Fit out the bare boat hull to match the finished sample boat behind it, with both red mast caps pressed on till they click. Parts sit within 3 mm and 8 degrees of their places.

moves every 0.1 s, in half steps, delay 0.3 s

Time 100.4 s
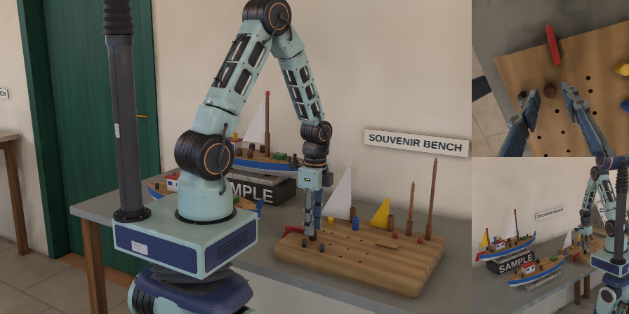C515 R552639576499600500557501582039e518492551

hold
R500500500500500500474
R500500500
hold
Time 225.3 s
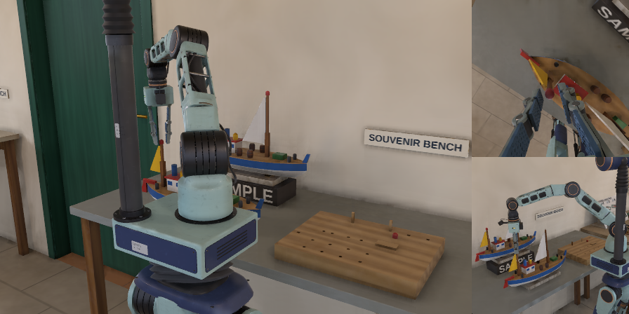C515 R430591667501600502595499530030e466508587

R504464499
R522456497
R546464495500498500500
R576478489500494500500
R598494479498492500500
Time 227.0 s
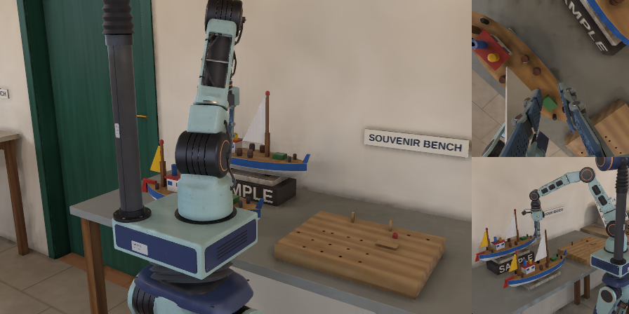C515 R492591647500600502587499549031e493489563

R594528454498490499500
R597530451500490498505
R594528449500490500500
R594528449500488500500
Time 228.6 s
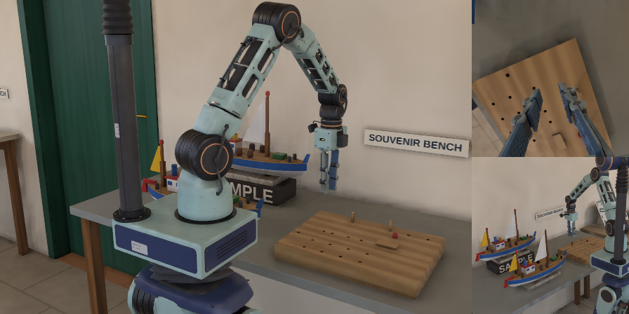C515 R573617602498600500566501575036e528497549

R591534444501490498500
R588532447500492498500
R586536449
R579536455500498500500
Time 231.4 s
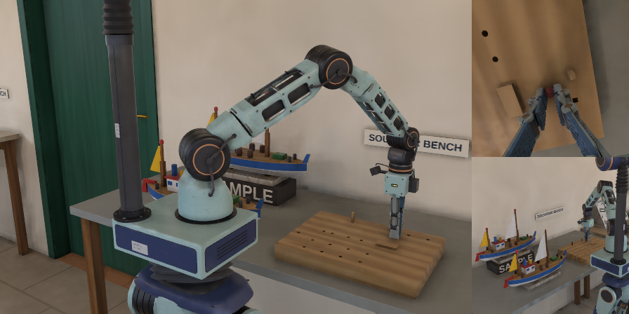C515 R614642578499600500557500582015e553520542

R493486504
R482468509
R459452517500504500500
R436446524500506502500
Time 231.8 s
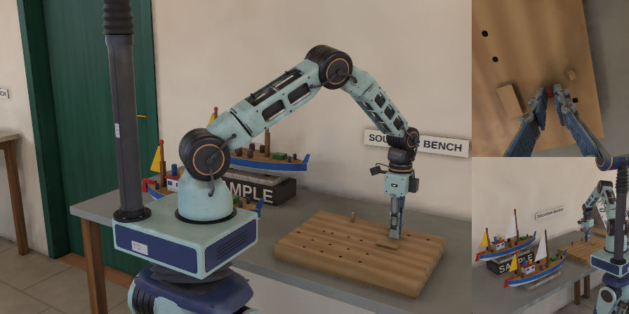C515 R613641578499600500557500582014e552519542

R421442530500508502500
R415444532500510502500
R414444536499512502500
R414446536499512502500
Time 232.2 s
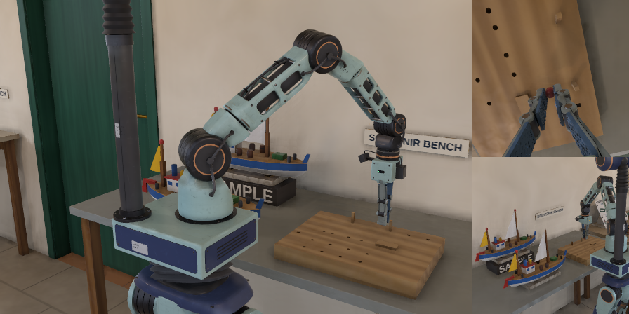C515 R601630583500600501560500580014e543508542

R414448534499512502500
R414446534500510502500
R414446536500510502500
R414444536499512502500
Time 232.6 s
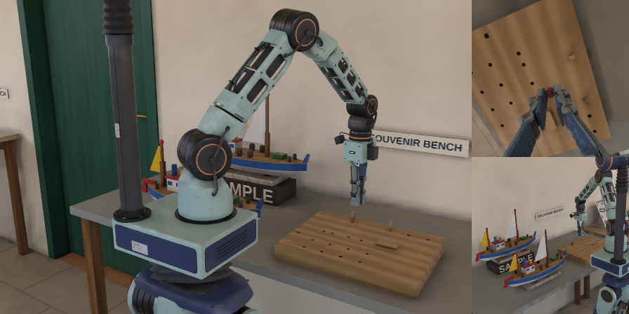C515 R582618591500600500567500574014e529496544

R412446537499512502500
R412446537500510500500
R412448535500510500500
R412446535500512502500
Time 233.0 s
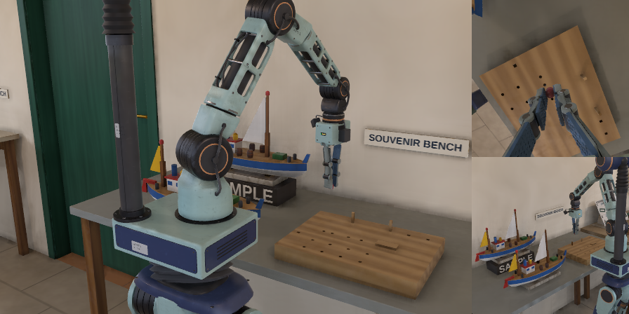C515 R563606599500600501573500568014e515488543

R412446537499512502500
R412448537499510502500
R412448537500510502500
R412448537500510502500
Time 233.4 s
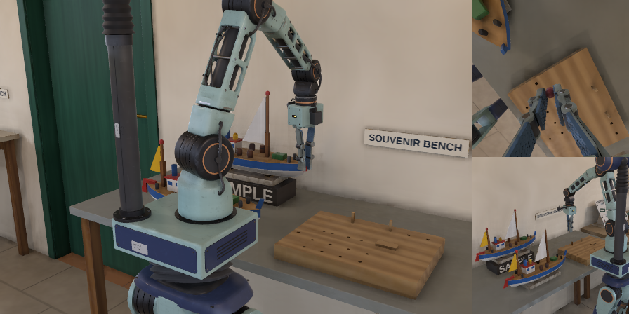C515 R544595606500600501579500562014e502483541

R412448537500512502500
R414448536500512502500
R414450534500510500500
R414452534498510500500
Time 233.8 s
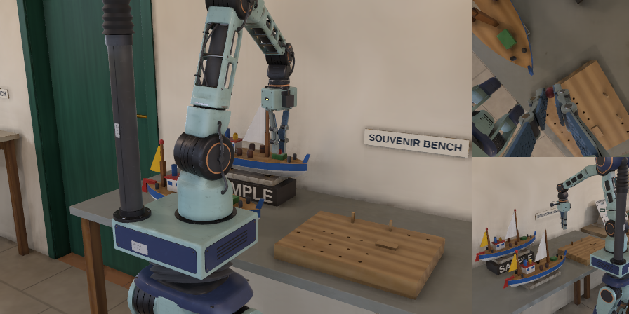C515 R525583614500600501584500555014e494480539

R410452537499510502500
R411454539500510502500
R409452539500510502500
R410452537500510502500
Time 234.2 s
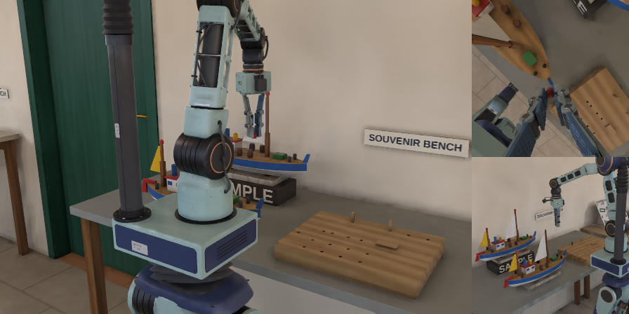C515 R506572622500600500588500548014e489479539

R418460535
R429470530
R452488520
R472504511
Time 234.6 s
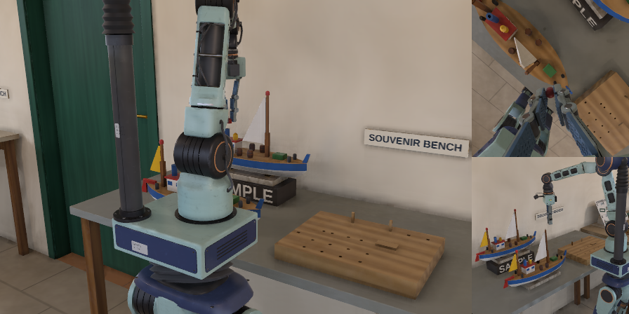C515 R487562630500600500591500542014e487480543

R489510505
R499508502
R500504500
hold
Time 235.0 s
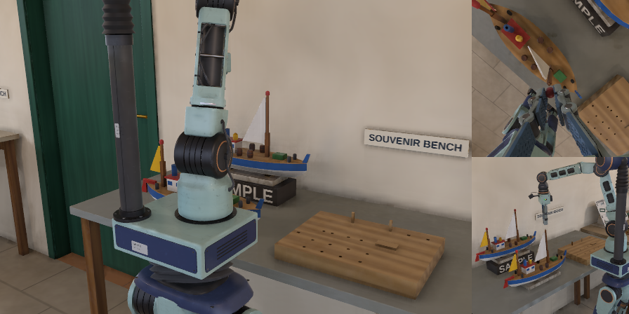C515 R480562633499600500591500542014e487481546

hold
R500516500500500498500
R498530500499500496500
R498528500
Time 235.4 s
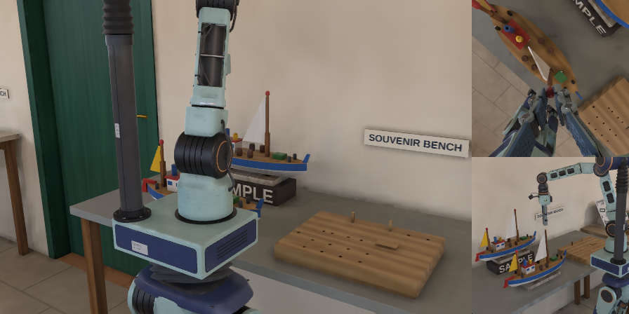C515 R480562633499600501591501542014e487481546

R498516500
R500510498
R500508500
R500508500
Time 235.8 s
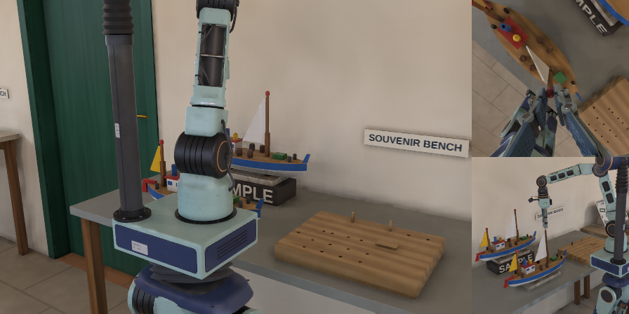C515 R479567633501600500591499542014e487481547

R500510500
R502514500
R502514500
R500510500
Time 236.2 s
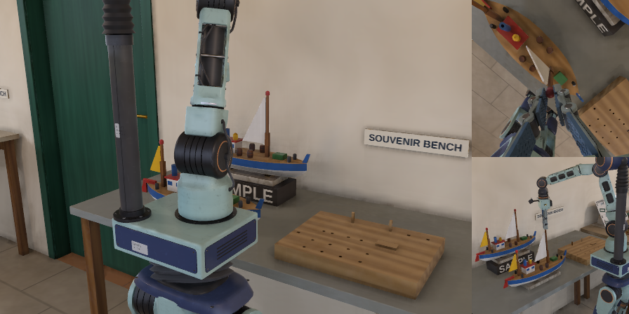C515 R479569633501600500591499542014e487482547

hold
R500500500
R500494500
R500490502
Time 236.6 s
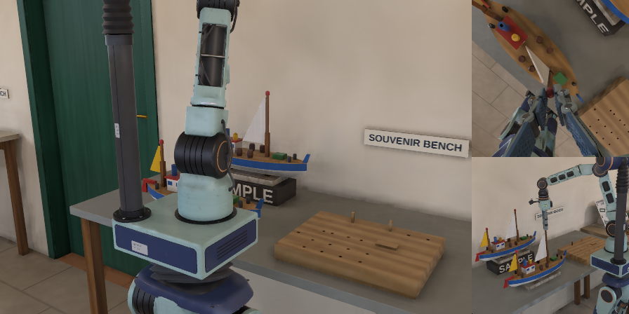C515 R479570633501600501591499542014e487482547

hold
hold
hold
R507504494
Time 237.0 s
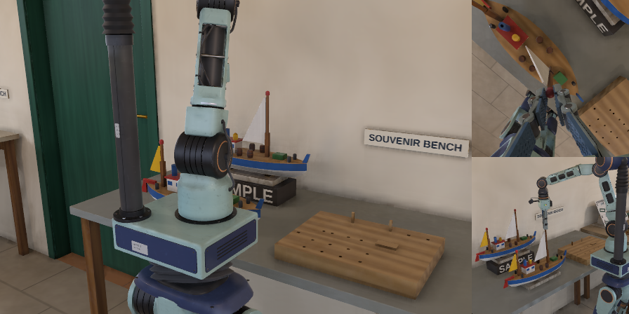C515 R479569633501600500591499542014e487482547

R510510491500504500500
R509508494500516500500
R502504500500524500500
R498504500500518500500
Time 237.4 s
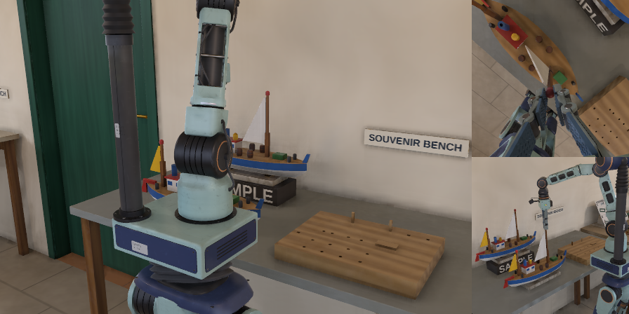C515 R481570632501600500591499541014e487481546

R500504500500508500515
hold
hold
hold
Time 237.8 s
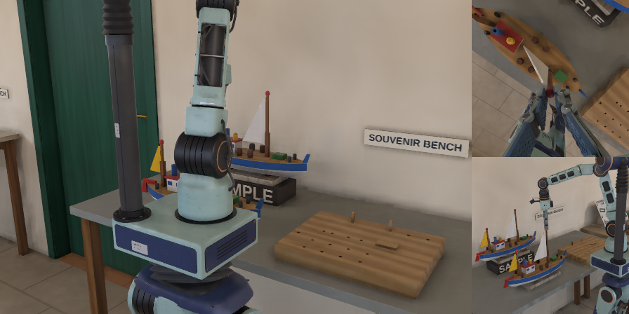C515 R481570632500600500595500530018e487481546

hold
hold
R500480500500500500507
R498458499500500500521
R491432490
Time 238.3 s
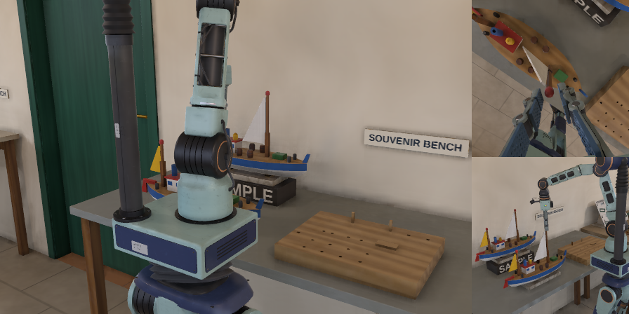C515 R481571632500600500595500530030e487481546

R486418479498500499522
R480410468
R474414463500500500514
R477434467
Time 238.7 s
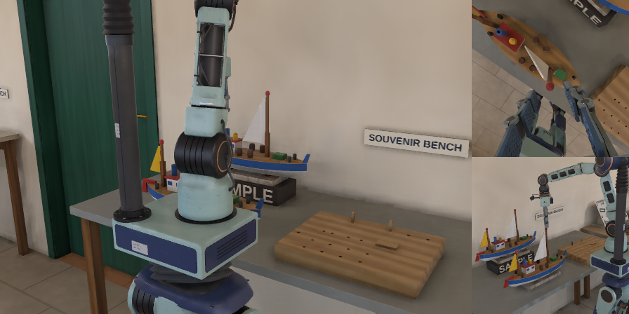C515 R480560630500600500596499530052e485480542

R484454477
R491478490
hold
hold
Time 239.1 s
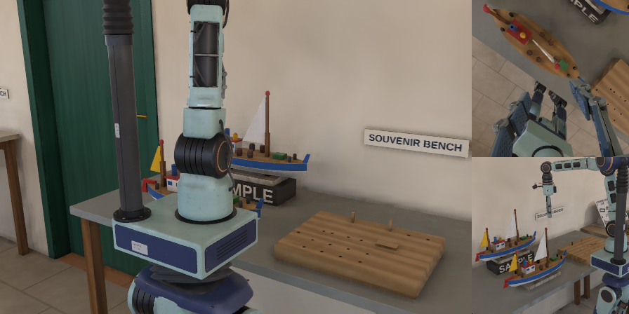C515 R475543623501600501596499530070e481478535

hold
hold
hold
hold
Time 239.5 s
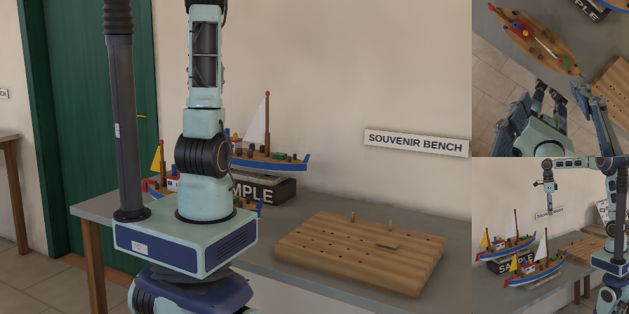C515 R475542623501600500596499530070e481478535

hold
hold
hold
hold
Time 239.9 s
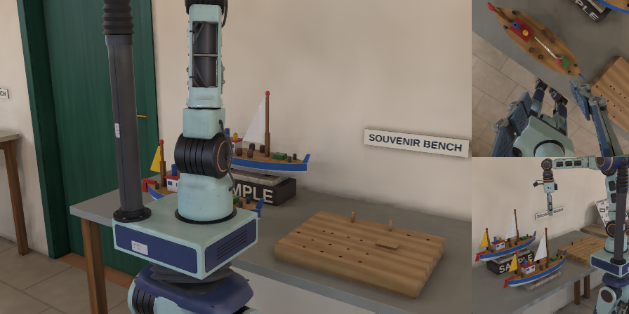C515 R475542623501600500596499530070e481478535

hold
hold
hold
hold
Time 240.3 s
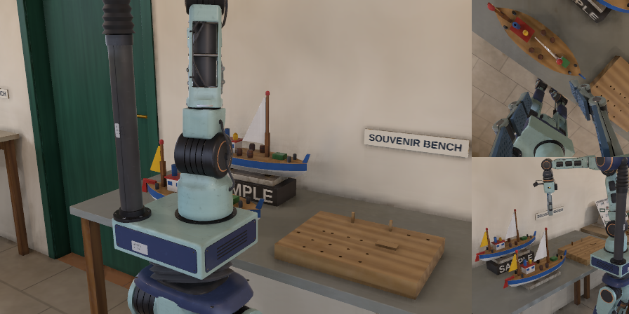C515 R475542623501600500596499530070e481478535

done
